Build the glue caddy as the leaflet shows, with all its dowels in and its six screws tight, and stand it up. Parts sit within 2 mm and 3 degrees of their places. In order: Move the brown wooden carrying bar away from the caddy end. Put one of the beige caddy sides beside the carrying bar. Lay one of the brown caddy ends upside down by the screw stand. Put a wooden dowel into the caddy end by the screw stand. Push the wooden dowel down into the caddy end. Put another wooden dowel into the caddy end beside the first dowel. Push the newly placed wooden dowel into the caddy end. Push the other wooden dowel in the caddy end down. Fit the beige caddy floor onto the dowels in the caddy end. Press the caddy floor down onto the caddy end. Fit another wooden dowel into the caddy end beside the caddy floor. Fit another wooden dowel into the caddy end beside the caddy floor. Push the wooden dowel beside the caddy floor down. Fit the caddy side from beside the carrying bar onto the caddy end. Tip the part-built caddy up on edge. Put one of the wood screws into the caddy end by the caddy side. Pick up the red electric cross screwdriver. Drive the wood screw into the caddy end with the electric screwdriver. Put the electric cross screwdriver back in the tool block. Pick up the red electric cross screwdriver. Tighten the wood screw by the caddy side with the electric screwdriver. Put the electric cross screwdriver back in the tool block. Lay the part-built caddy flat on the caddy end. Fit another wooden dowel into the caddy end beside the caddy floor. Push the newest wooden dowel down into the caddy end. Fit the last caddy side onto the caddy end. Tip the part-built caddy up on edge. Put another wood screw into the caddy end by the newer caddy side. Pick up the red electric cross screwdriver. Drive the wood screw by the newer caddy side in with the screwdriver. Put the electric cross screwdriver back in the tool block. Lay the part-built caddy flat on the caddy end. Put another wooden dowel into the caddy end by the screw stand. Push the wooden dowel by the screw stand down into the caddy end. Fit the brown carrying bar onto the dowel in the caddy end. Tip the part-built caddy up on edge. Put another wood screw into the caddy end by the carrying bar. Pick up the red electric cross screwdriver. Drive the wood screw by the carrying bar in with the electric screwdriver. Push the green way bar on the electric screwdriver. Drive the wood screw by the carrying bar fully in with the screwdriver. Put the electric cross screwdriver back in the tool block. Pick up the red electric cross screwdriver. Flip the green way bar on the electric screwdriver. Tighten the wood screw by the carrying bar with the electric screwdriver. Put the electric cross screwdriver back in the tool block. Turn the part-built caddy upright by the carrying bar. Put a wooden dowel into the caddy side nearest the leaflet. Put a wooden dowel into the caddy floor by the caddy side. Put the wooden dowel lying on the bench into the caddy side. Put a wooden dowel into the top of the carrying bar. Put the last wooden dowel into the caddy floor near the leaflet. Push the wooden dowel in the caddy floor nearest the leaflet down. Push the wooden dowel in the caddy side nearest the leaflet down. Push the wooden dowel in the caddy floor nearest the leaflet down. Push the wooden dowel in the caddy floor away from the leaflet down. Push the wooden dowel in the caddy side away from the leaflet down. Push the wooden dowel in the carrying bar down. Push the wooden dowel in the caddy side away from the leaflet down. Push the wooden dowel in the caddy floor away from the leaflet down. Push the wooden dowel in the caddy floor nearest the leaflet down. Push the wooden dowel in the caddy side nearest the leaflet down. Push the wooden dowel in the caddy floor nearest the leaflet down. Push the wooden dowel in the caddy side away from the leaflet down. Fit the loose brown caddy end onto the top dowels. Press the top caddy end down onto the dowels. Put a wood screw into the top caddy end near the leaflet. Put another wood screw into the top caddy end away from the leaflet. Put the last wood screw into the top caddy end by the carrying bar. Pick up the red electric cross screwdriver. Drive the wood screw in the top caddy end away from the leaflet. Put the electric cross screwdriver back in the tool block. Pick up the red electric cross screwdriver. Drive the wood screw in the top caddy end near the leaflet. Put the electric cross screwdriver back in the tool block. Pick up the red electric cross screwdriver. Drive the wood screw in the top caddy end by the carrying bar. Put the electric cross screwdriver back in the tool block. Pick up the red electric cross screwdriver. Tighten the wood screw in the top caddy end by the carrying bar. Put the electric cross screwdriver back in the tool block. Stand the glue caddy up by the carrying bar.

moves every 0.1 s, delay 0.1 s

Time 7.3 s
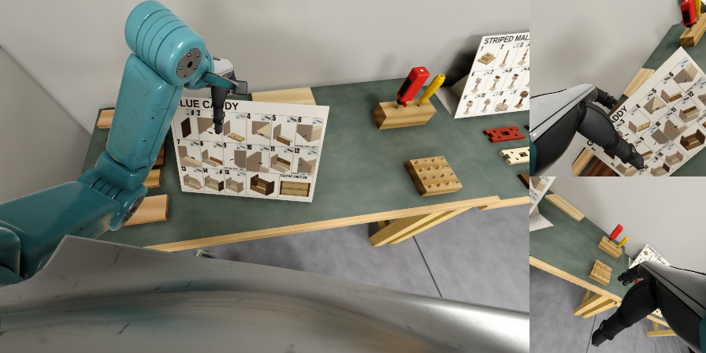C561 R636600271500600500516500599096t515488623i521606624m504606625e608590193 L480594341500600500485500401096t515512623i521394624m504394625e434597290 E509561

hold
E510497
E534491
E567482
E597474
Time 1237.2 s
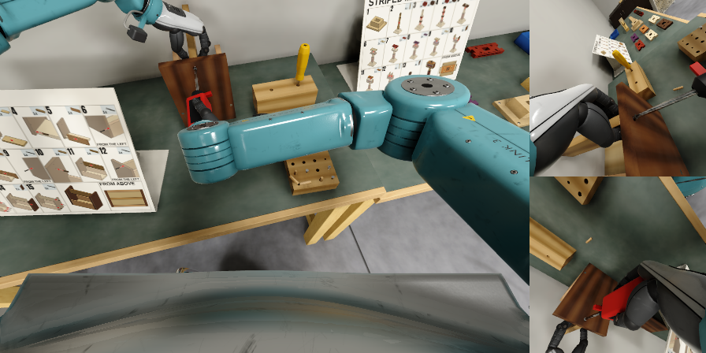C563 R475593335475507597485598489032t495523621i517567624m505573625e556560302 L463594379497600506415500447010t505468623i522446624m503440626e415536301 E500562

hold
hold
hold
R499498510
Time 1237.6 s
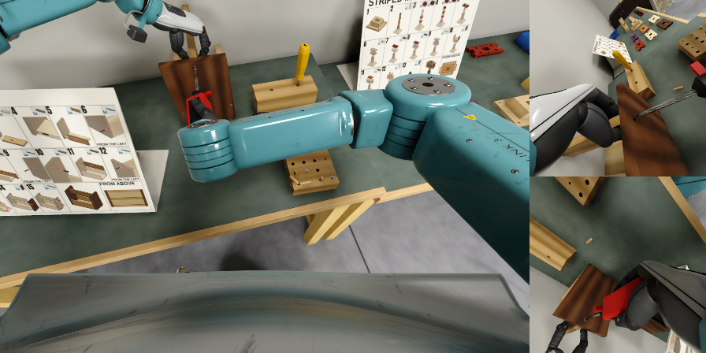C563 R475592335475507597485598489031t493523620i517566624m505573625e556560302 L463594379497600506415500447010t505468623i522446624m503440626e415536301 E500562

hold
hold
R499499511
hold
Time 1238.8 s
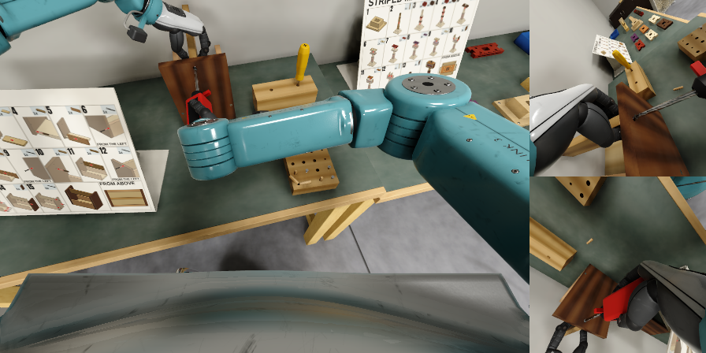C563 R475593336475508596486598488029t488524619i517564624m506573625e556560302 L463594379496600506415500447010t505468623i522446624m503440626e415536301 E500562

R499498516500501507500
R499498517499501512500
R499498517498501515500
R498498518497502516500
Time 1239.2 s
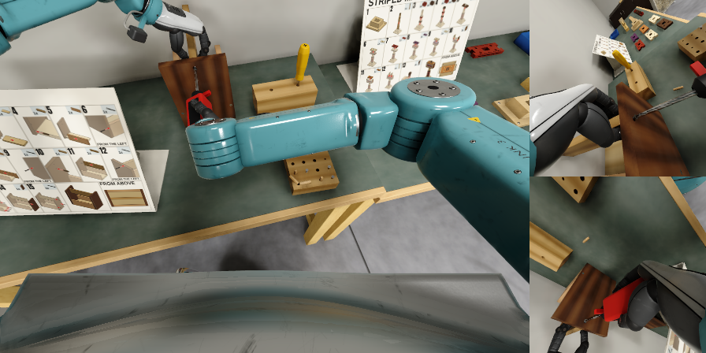C563 R475593336473508596478597486029t488525618i518564623m506573625e559561302 L462594379496600507415500447010t505468623i522446624m503440626e415536301 E500562

R497498518497502517500
R497498518498502517500
R498498517498502517500
R498497518498502518500
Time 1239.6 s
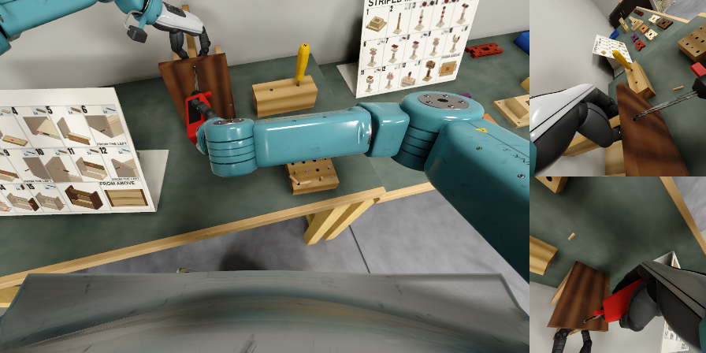C563 R475594336472508596460590481027t485525617i518563623m507572625e564566301 L462594379496600507415501447010t505468623i522446624m503440626e415536301 E500562

R498497518498502517500
R499497519498502516500
hold
hold
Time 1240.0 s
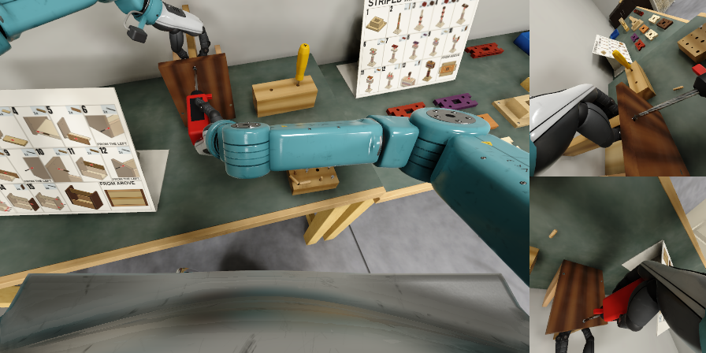C563 R474594336471506595443579477029t489523619i518564624m506572625e570571298 L462594379496600507415501447010t504467622i522446624m503440626e415536301 E500562

R499498520501502502500
hold
hold
hold
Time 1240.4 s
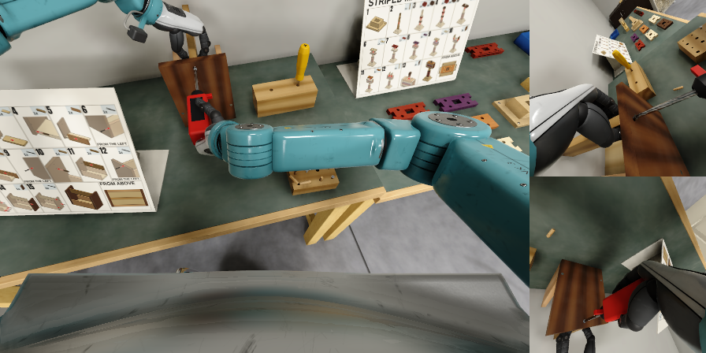C563 R474594336471506595443579478029t487524618i518563623m506573625e570571298 L463594379496600507415501447010t504467622i522446624m503440626e415536301 E500562

R499497516 L498501504
R499497514 L498502504
R499497512 L498503504
R499497511500502503500 L498504504
R499498509 L498506504
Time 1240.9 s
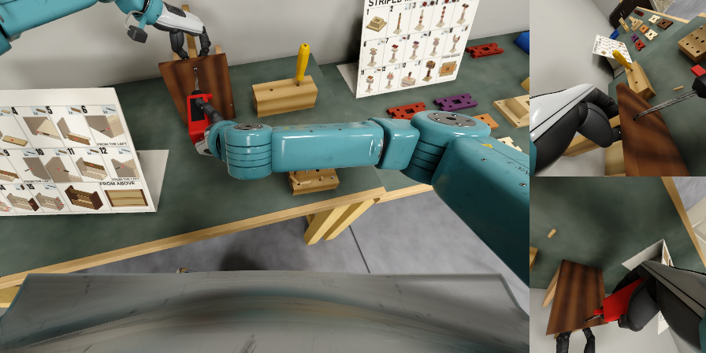C563 R474594336471506596444580478029t487524618i518563623m506573625e570571298 L463594379497600507415501447010t504468623i522446624m503440626e415536301 E500562

R499499507 L498507503
R499499506 L498508503
R499499505 L497508503t513457476m502522487
R499499503 L497508502
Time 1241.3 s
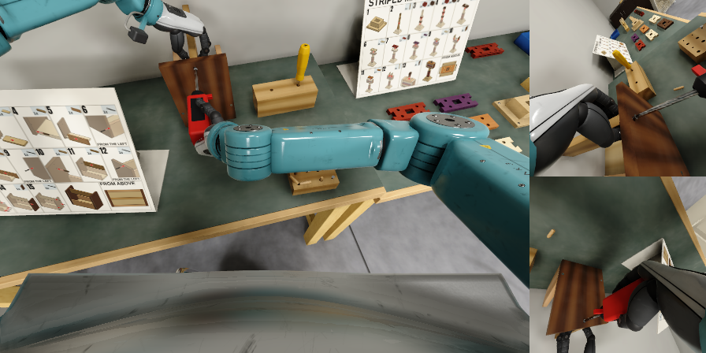C563 R474594335472506596443579478030t489524619i518564624m506573625e570572297 L463594379497600507415501447010t504468623i522446624m503440625e415537301 E500562

R498499502
hold
Rt525545483
hold
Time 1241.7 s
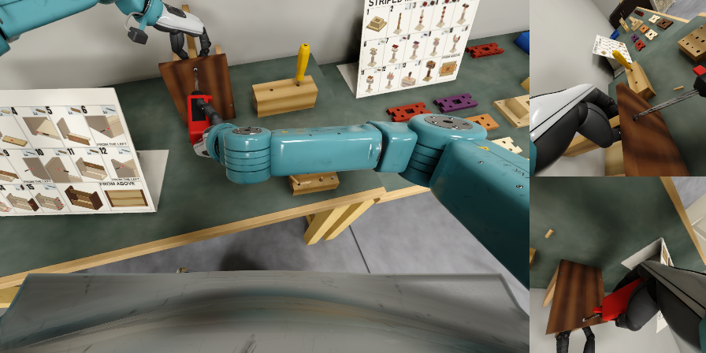C563 R474594334472505596442579479031t492522620i517565624m505573625e569573297 L463594379497600507415501447010t504468622i522446624m503440625e415537301 E500562

hold
L496508502
Rt522545483 L495509502
L494510502
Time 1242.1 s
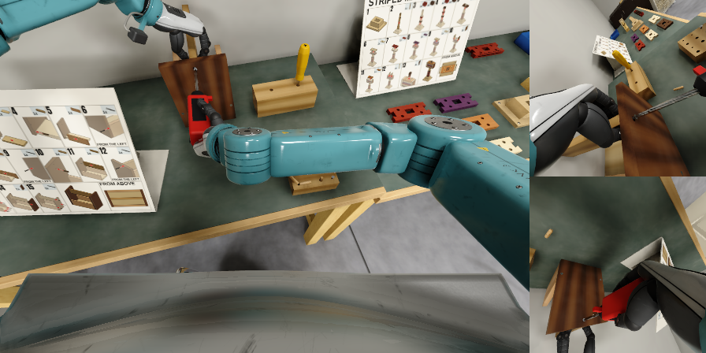C563 R474594334473505596442578479031t492522620i517565624m505573625e569573297 L463594379497600507415501447010t504468622i522446624m503440625e414537301 E500562

hold
Rt521545483 L494510502
hold
hold
R499499505
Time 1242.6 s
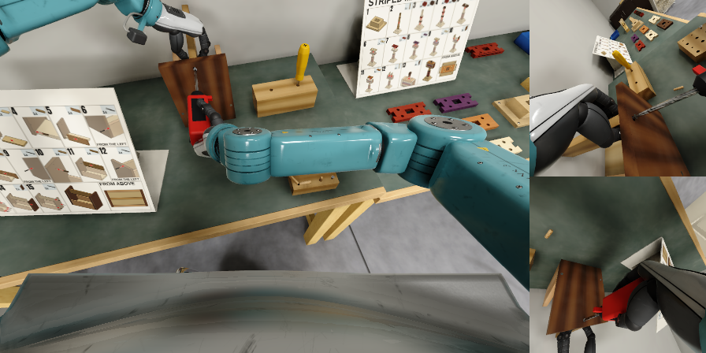C563 R474594335473505596442578479031t491523620i517565624m505573625e569573297 L462594379497600507415501447010t504468622i522446624m503440625e414537301 E500562

R499499507t520545484
R500499508
R500499509
R499498510
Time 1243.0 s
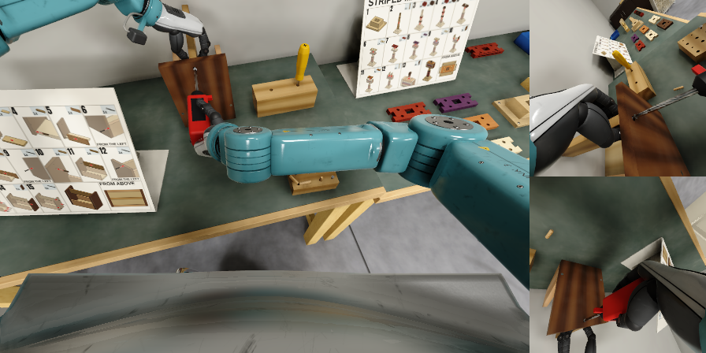C563 R474595335472506596442578478029t488524619i517564624m506573625e569572297 L462594379497600507415501447010t504467622i522446624m503440625e414537301 E500562

R498497511
R498497512
R499496513
R499496514t531544485
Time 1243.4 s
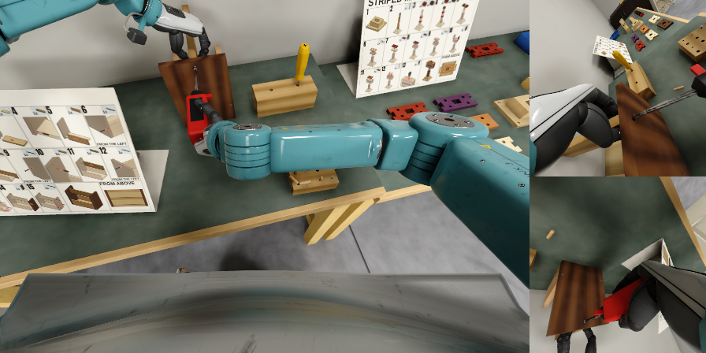C563 R474595336472507596443579478028t486524618i517563624m506572625e569572297 L462594379497600507415502447010t504467622i522446624m503440625e414537301 E500562

R498496516
hold
hold
hold
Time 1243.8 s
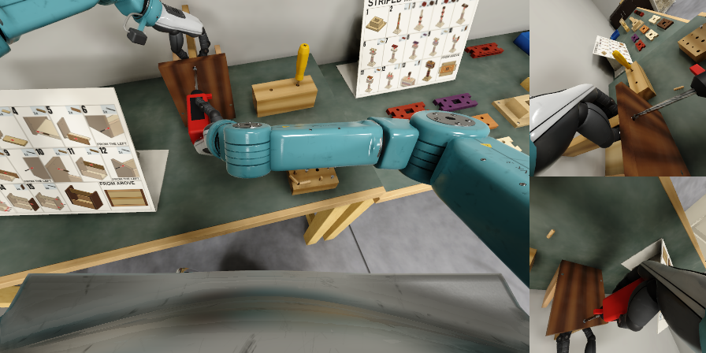C563 R474594336471507596443579477030t489523619i517564624m506572625e569571298 L462594379497600508415502447010t504467622i522446624m503439625e414537301 E500562

hold
hold
hold
R499496517502501498500
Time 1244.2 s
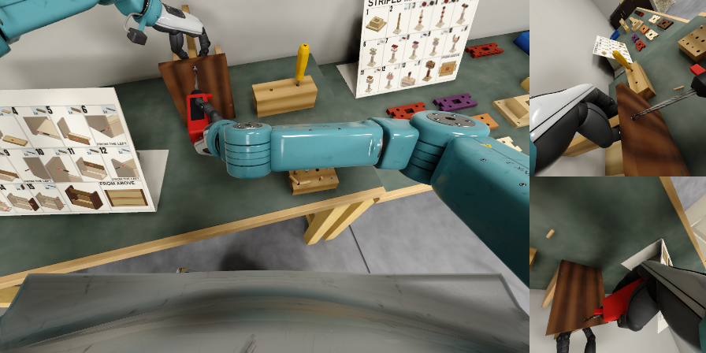C563 R474594336471507596443579477029t488524619i517564624m506572625e569571298 L462594379497600508415502447010t504467622i522446624m503439625e414537301 E500562

R498495518504501493500
R497494519504502490500
R496493519504502489500
R496493519505502489500
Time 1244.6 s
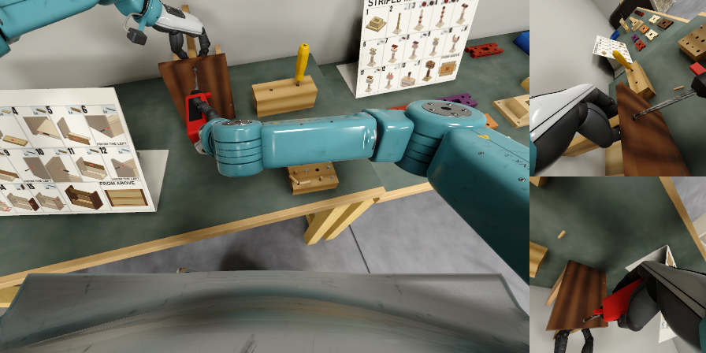C562 R474594336472508596455587480029t488524619i518564624m506573625e566568300 L462594379497600508415502447010t504467622i522446624m503439625e414537301 E500562

R496493519505501489500
R495494520505501488500
R495495520505501488500
R495495519505501488500
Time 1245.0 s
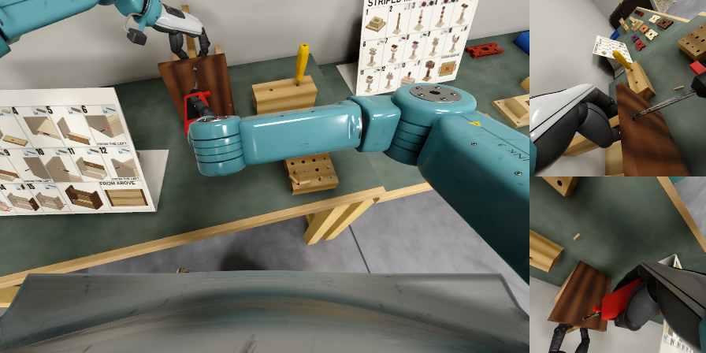C562 R473592336474508596474595485032t494522621i517566624m506572625e558562302 L462594379497600508415502447010t504467622i522446624m503439625e414537301 E500562

R495496519505501490500e486494501 Lt515457477i498520490
R495497520504500494500e491499500
hold
Li499522489
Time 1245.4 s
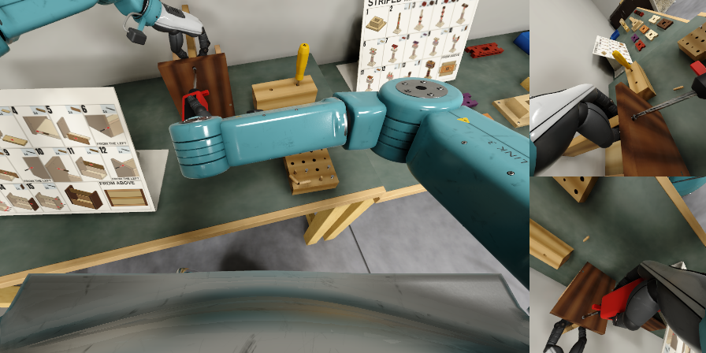C561 R468591337474508596484598487033t496522621i517566624m505572625e550561304 L457594380497600508416502446010t504467622i520445624m503439625e410537302 E500562

R497498520t522547481
R497498520502500499500
R497498520503500495500 Li498520489
R496497520504500491500e490497499
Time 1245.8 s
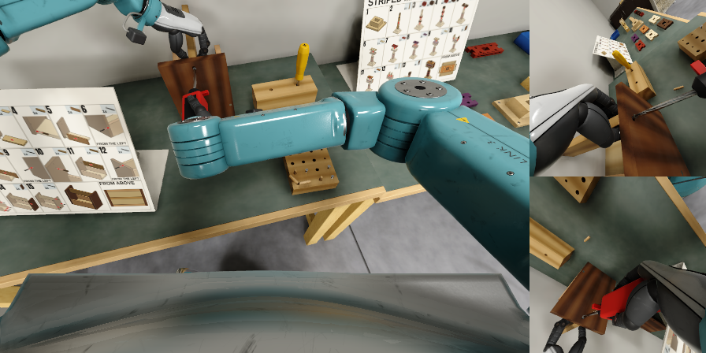C561 R468591336474508596488599488033t497521622i517567624m505572625e548560304 L457594380497600508416502446010t504467622i522446624m503439625e409537302 E500562

R496497520504500489500e487501497
R496499520505500487500e486498497
R497500520505500486500e485494498
R497499520505501486500e485496498 Li499522489
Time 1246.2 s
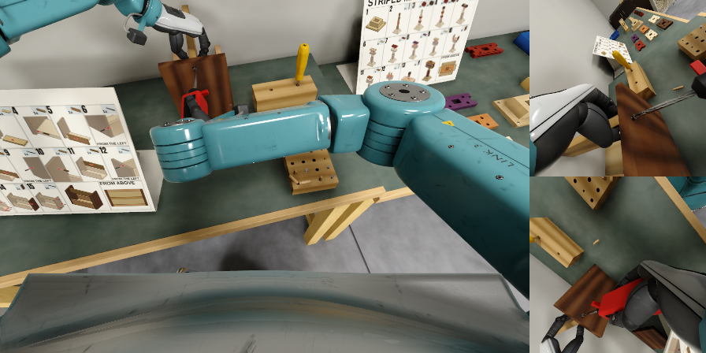C562 R471591335476507597502600493034t502520623i517568624m505572625e548561301 L462594379497600508415502447010t504467622i520445624m503439625e414537302 E500562

R497500520504501485500e484500496
R497501520504501484500t515549479e484499495
R499501520504501485500e485499495
R501501520504502486500e487502495
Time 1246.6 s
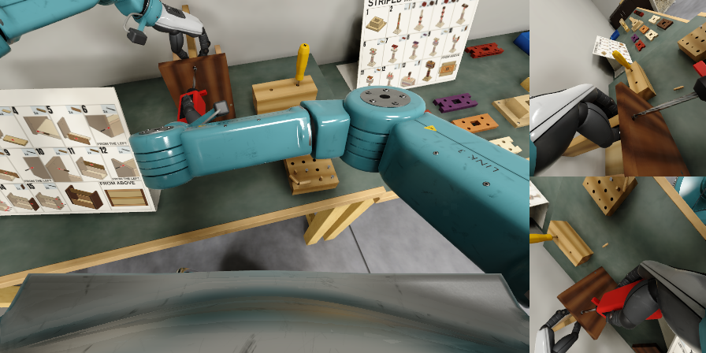C561 R465590336474507596520598498035t508519624i516569624m504570625e538562301 L457594380497600508416502446010t504467622i522445624m503439625e410537302 E500562

R502501521503503490500e491501497 L494510502
hold
hold
R505501521502503492500
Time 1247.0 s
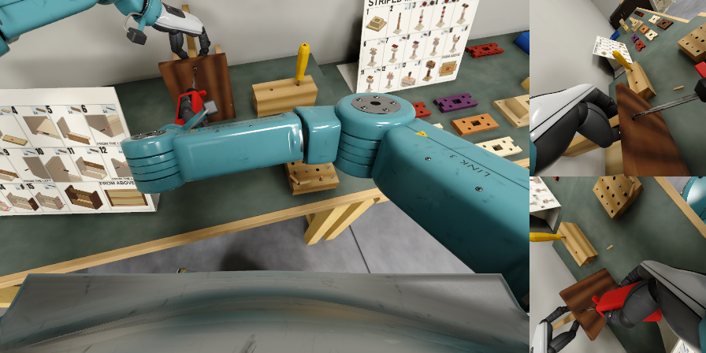C561 R465590336474507596527596501035t510519624i515569624m503570625e536563300 L457594380497600508416502446010t504467622i522445624m503439625e410537302 E500562

R506502521503502488500e494499498
R506502521504502487500e494503496
R507503521505502486500e494501497
R508502522505502486500e494501497
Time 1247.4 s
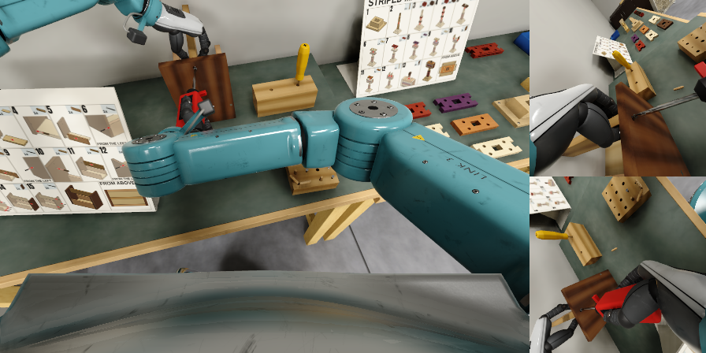C561 R465591336470506595538592506035t513519624i514569624m503569624e536565299 L457594380497600508416502446010t504467622i522445624m503439625e410537302 E500562

R509501522504503486500t507550478e494502497
R509501522504504486500e493500497
R508501521505504486500e492500497
R508500521505505486500e492501496
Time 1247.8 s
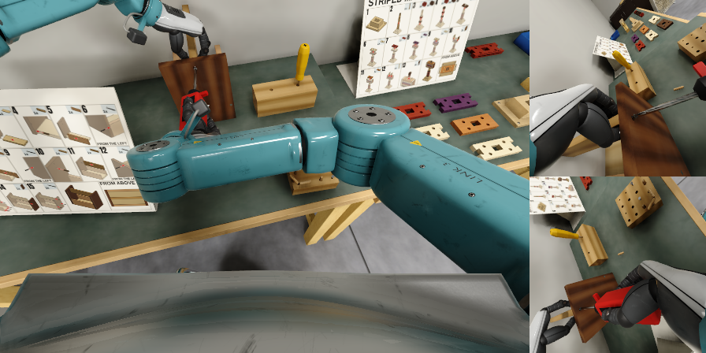C561 R466591336466507594549586512035t516519624i514570624m503568624e536567298 L457594380497600508416502446010t504467622i522445624m503439625e410537302 E500562

R508500521505505486500e491499497
hold
R505499521
R505499521503506495500
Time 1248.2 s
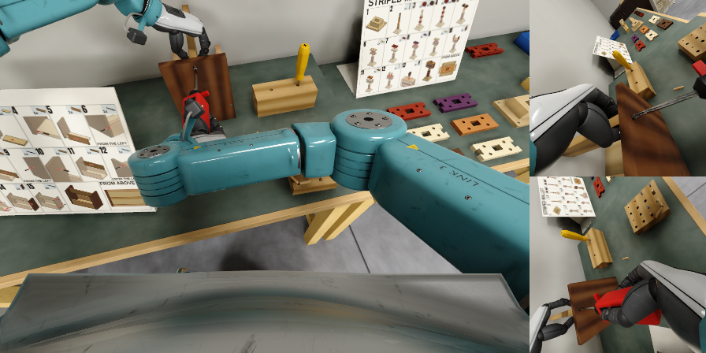C561 R467591336465508593555582514034t517519624i514570625m503568624e536568297 L457594380497600508416502446010t504467622i522445624m503439625e410537302 E500562

hold
hold
R505499521502507500500
R505499521500507506500
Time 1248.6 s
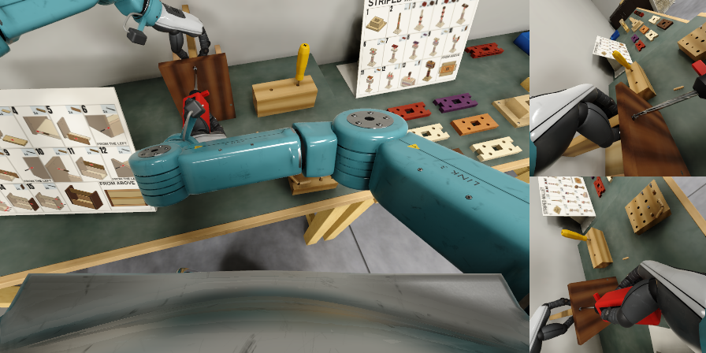C561 R467591336465507593554583514034t517519624i514570625m503568624e536568297 L457594380497600508416502446010t504467622i522445624m503439625e410537302 E500562

R505499521500507508500
R506500521500507508500
R505500521499507509500
R503500520499506510500
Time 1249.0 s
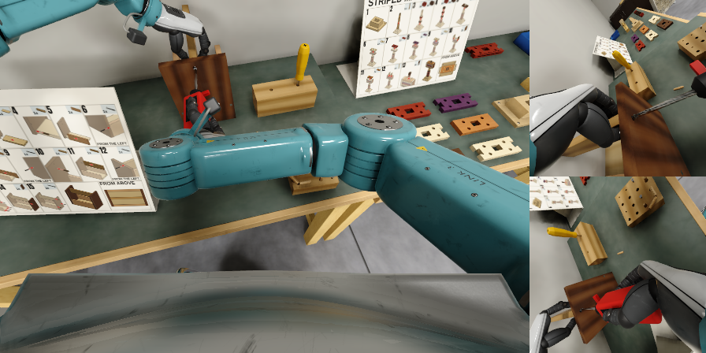C561 R468591337465506593541591510035t512519624i514570624m503569624e540570298 L457594380497600508416502446010t504467622i522445624m503439625e410537302 E500562

R502500520499506511500
R501499519498505513500
R500498517498504514500t522548481i504474490e509500503
R499498517499503515500e511495505
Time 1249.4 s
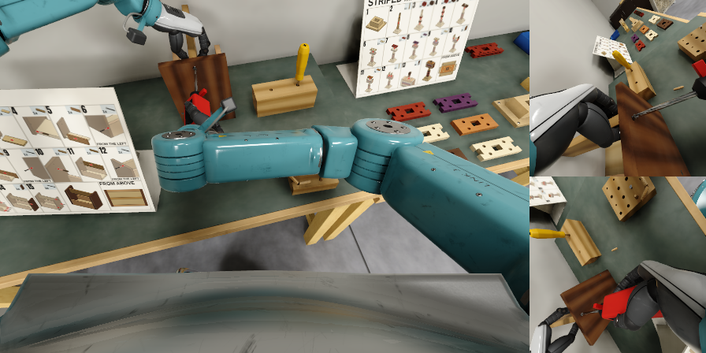C562 R469592337467506594526597503031t493521621i519564623m506571624e544572298 L457594380497600508416502446010t504467622i522445624m503439625e410537301 E500562

R500498517499503516500e512498504
R501497517499503516500e512502501
R501497517500503512500
hold
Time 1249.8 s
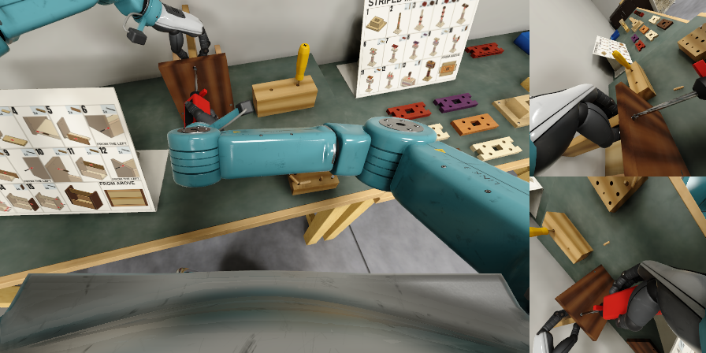C562 R469592337465505594512599499029t490522620i525561623m507572624e548572298 L457594380497600508416502446010t504467622i522445624m503439625e410537301 E500562

hold
R500497516502503503500 L495509502
R501496515502503501500 L495507502
R501496514502502500500 L496506502
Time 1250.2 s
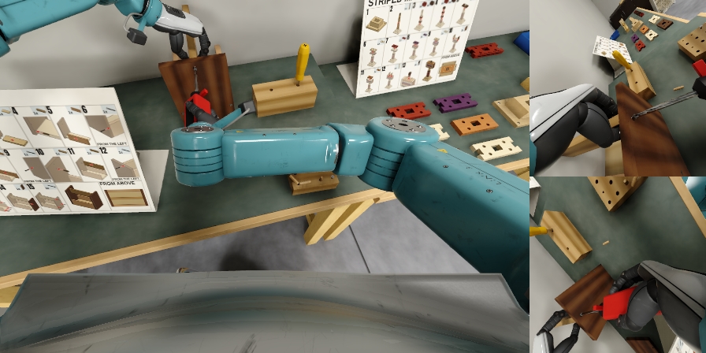C563 R474592336466506594513599499029t490522620i525560623m507572624e553572296 L462594379497600507415501447010t504467622i522445624m503439625e414537301 E500562

R501496514502502499500 L497504502
R502496513502502499500 L497503502
R502496512502502499500 L498501502
R502497511503501499500 L499500502
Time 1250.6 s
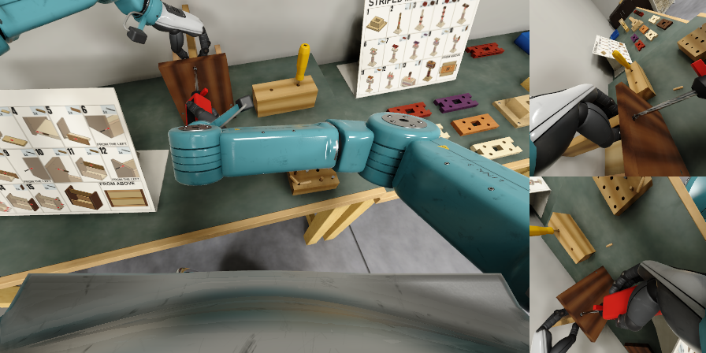C562 R470592337463507593519598500029t491522620i525561623m506572624e549571299 L457594380497600507416501446010t504467622i522445624m503439625e410537301 E500562

R502497510503501499500 L499500501
R502496509502502498500 L499499501
R502496509502502498500
hold
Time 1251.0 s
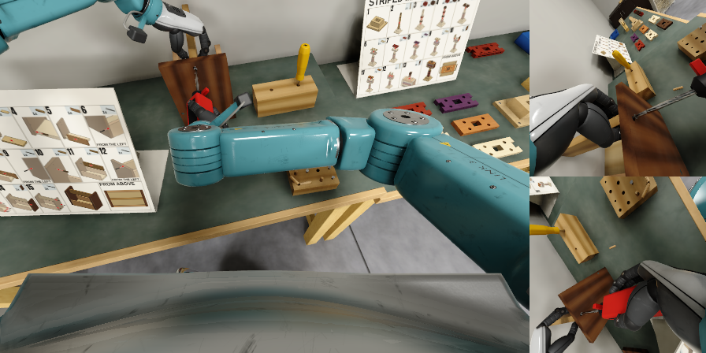C562 R471591337462508592525597502030t493521621i525562623m506572624e549570299 L457594379496600506416501446010t504467622i522445624m503439625e410536301 E500562

R501498508501502501500
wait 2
Lt511466486i498517492m502518491
Lt504488497i499506498m501507498
Lt500501500i500499500m500499500
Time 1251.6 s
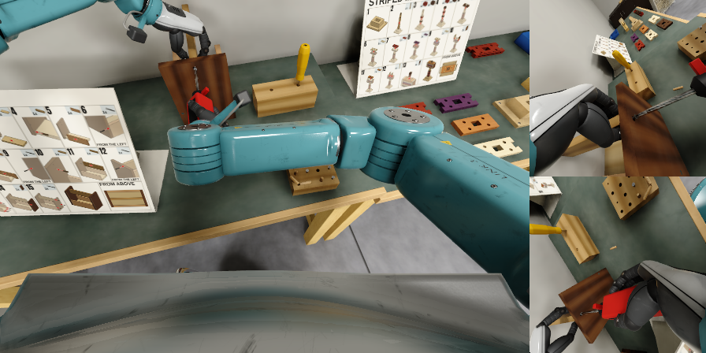C562 R471591337461508592525597502030t493521621i525562623m506572624e549569299 L457594379496600506416501446011t504468623i522445624m503439626e410536301 E500562

Li500499500
Lt500501499i500498499m499498499
Lt500502499m500498499
L500502501t502505500i500494500m500495499
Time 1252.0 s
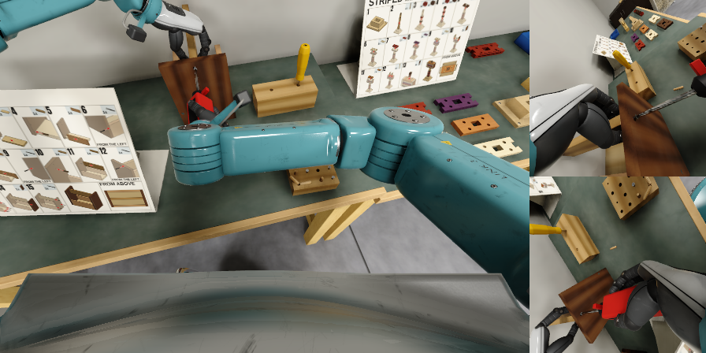C563 R476591336463508592525597502030t493521621i525562623m506572624e553569297 L463593379496600507415500447016t504470622i522442624m502436625e414536300 E500562

Lt506505502i499490501m501494500
Lt508503502m501497500
Lt507501501i499496501m501500500
Lt507503501i500496501m501498500
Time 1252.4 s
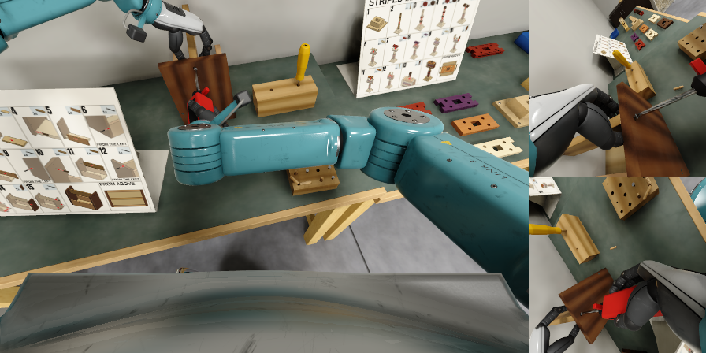C562 R471591337461508592525597502030t493521621i525562623m506572624e549569299 L457593380496600507416500446027t510474624i521433625m504431625e410536301 E500562

L500502502t507510501i500491500m500493500
L500502503t507514501i500490500m500491500
L499502504501501501500t507514500m500493500
L499502504504503502500t506511500
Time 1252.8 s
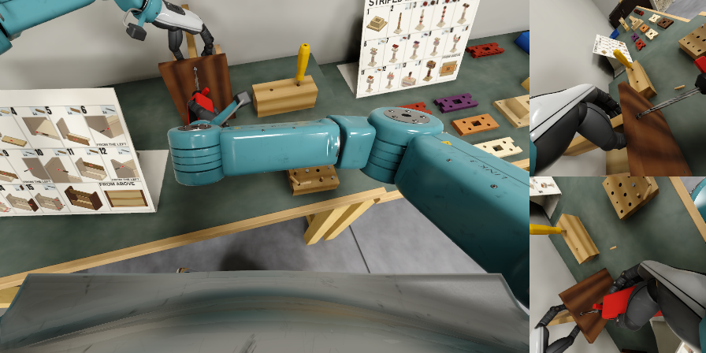C562 R471591337461508592525597502030t493521621i525562623m506572624e549569299 L457593381496600507416500446046t515484624i521423625m504423625e412536301 E500562

L498502506506505503500t505508500
L497502508508506503500
L497501510509506503500t501501500
L496501511509506504500t497495500
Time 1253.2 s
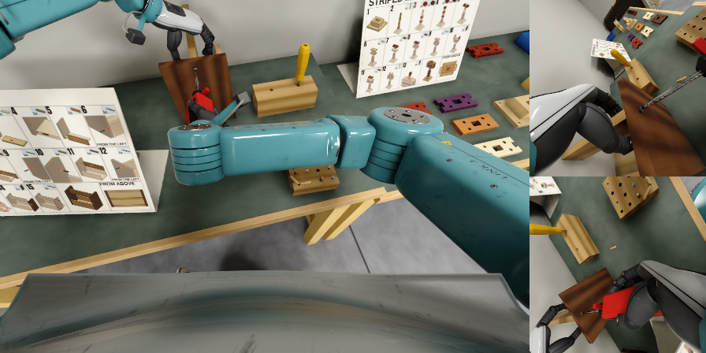C562 R471591337461508592525597502030t493521621i525562623m506572624e549569299 L456593384492598518411502454054t519491624i521422625m504422625e411538301 E500562

L496502511508507504500t496494500
L497503511508507503500
L496504512508506503500
L496504513508505503500
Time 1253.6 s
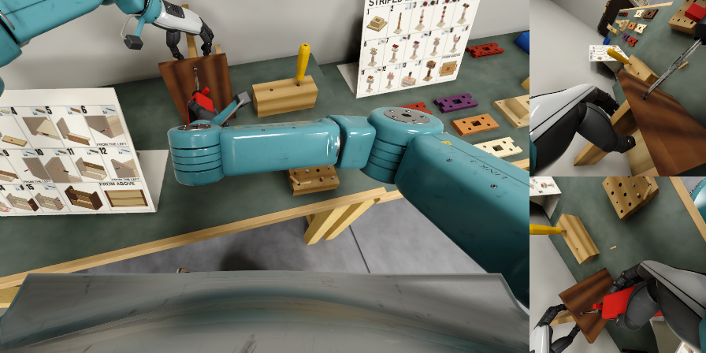C562 R471591337461508592525597502030t493521621i525562623m506572624e549569299 L454594388490595530408502462049t516486624i521422625m504422625e412539301 E500562

L496504515507505503500
L496506515506505503500
L496506516506505503500
L496506516506505503500
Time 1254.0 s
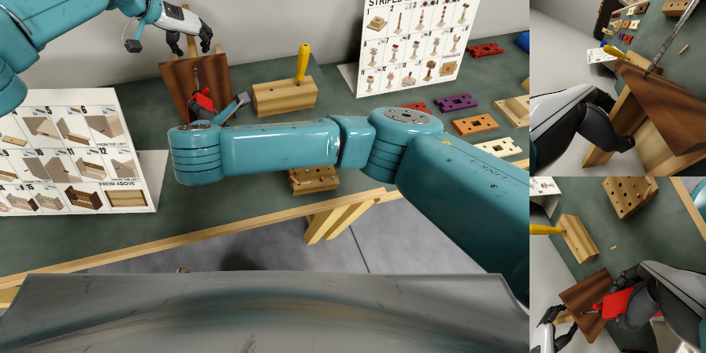C562 R471591337461508592525597502030t493521621i525562623m506572624e549569299 L452596396488590541405501470048t515485624i521422625m504422625e417543303 E500562

L497505513505504502500
L497504510504503502500
L497503508503502502500
L499503506502501501500
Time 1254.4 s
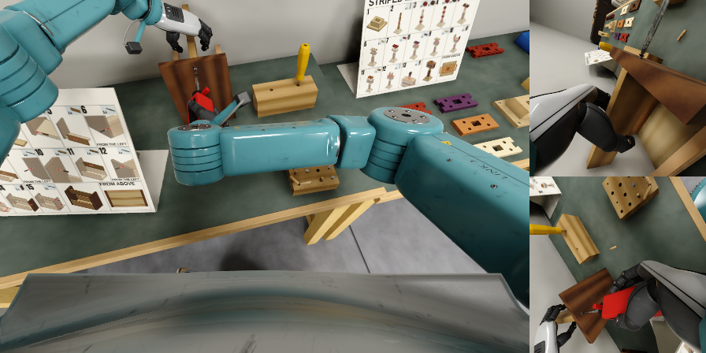C562 R471591337461508592525597502030t493521621i525562623m506572624e549569299 L450597400488587547403500475048t515485624i521422625m504422625e424545305 E500562

L500502504
hold
hold
Lt500497500i500503500m500503500
Lt500492500i500509500m500508500
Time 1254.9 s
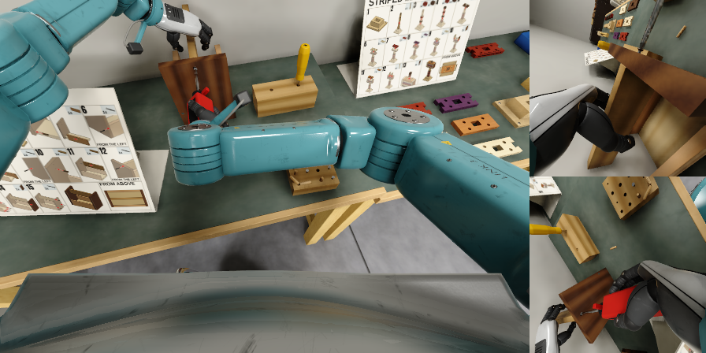C562 R471591337461508592525597502030t493521621i525562624m506572624e549569299 L450597401488587548403500475048t515485624i521422625m504422625e425545305 E500562

Lt500488500i500512500m500512500
Lt500489500i500505500m500510500
Lt500496500i500505500m500505500
Lt500496500m500502500
